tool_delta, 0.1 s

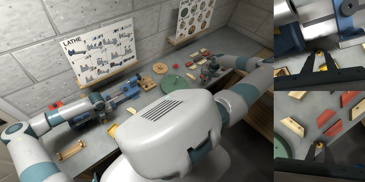R 558 908 723, -1 100 0, 96 1 -27, 24. L -203 897 387, 0 100 0, 89 0 45, 35. Base. Camera 926, 1 82 58, 100 -1 0

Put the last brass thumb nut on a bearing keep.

R500500500500500500477 L500500507500500500500 B500500500
